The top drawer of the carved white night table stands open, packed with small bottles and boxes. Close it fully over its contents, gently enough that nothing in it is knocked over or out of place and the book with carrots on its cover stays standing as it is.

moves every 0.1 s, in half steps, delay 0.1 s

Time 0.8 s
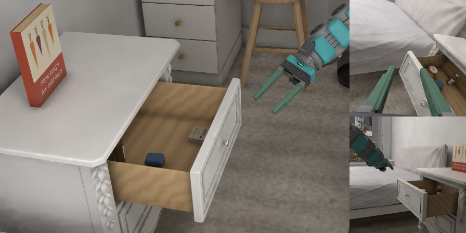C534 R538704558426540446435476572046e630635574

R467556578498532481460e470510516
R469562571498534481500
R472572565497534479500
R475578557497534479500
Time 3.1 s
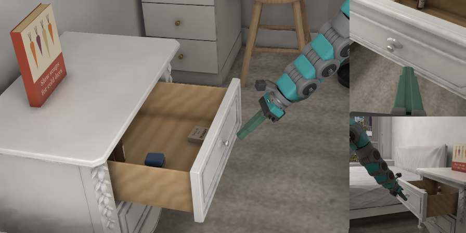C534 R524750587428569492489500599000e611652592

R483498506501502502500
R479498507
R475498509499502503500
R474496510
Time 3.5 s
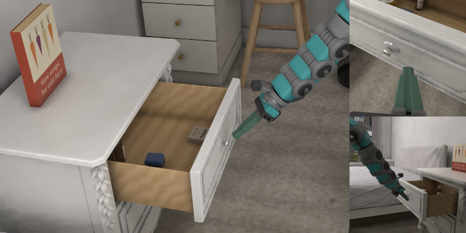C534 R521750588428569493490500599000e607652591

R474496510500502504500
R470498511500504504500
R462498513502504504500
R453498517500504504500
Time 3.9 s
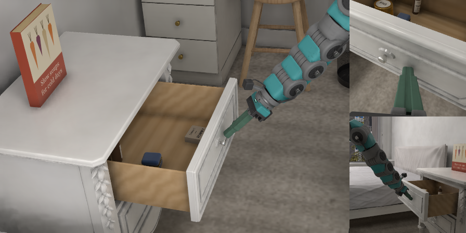C534 R514750591426567494492500600000e602654592

R448498517500504504500
R443498519501504506500
R441498520501504506500
R443498519499506507500
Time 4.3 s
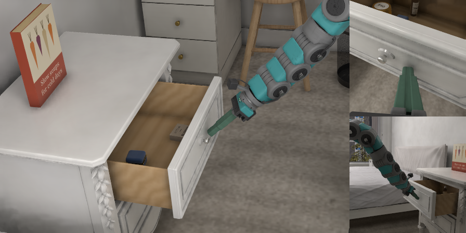C534 R502750594424564496494500600000e593656592

R443498519499506507500
R441496520501504506500
R443496519501504506500
R443496519501506506500
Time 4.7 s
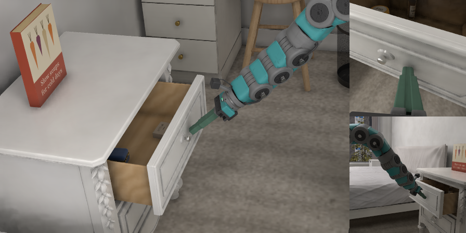C534 R489750599421561498498500600000e583659593

R441496520501506506500
R443496519501504506500
R443496519501504506500
R446496520501504506500
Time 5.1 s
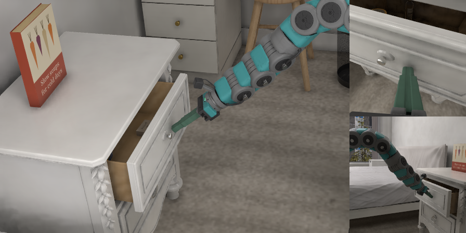C534 R475750603419558501501500600000e574664594

R453496517501504506500
R458496514501504506500
R464496512
R472496511499502503500
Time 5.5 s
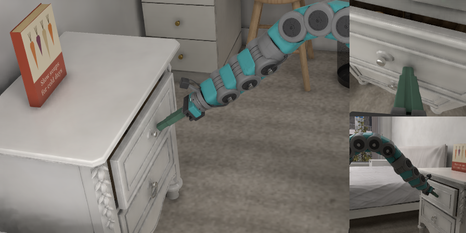C534 R465750606417555504504500600000e566668594

R477496508
R482496508
R485496507501500502500
hold
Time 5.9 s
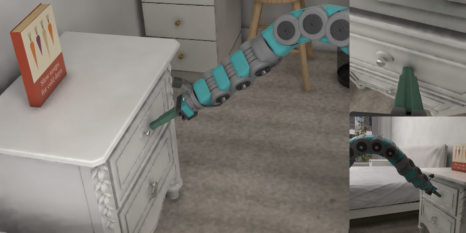C534 R460750608417555504505500600000e563670594

hold
R493496503
R489496505
hold
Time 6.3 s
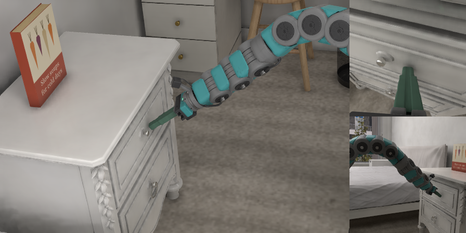C534 R460750608417555504505500600000e562670594

hold
R499496503
R508496499501498502540
R527496492500498500540
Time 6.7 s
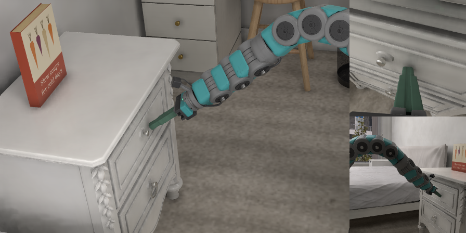C534 R460750608417555504505500600000e562670594

R546496486500498500540
R558492483499498498540e538476496
R563492480500496496540e539468489
R566492477500496496540e542472492
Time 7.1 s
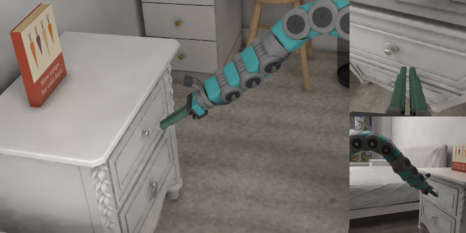C534 R470749605417556503504500600010e569667594

R566488477498496496540
R562488476498496496540
R554486480498496496540
R545486482498496496538
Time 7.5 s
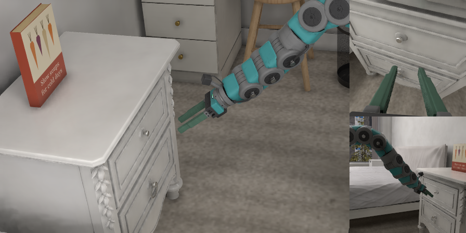C534 R483746601418557502502500600046e578660591

R534488487
R523492492499498498500
R515494493
R509496496
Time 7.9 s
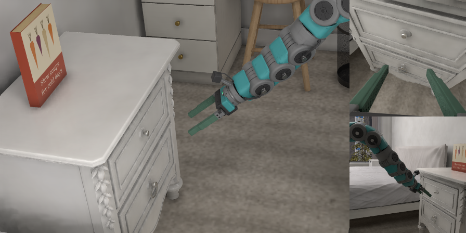C534 R490744599419558500500500600080e585656590

hold
hold
hold
hold
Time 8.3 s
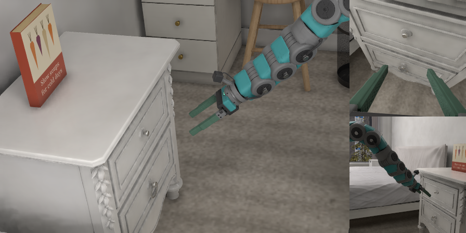C534 R490744598419558500500500600080e586656591

hold
hold
hold
hold
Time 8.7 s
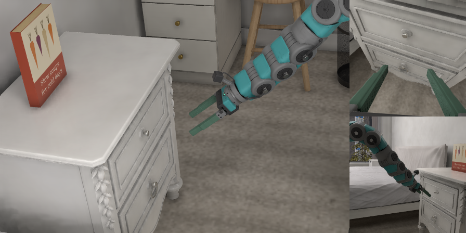C534 R491744598419558500500500600080e586656591

hold
hold
hold
hold
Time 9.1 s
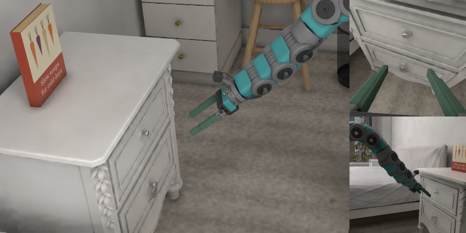C534 R491744598419558500500500600080e586656591

done
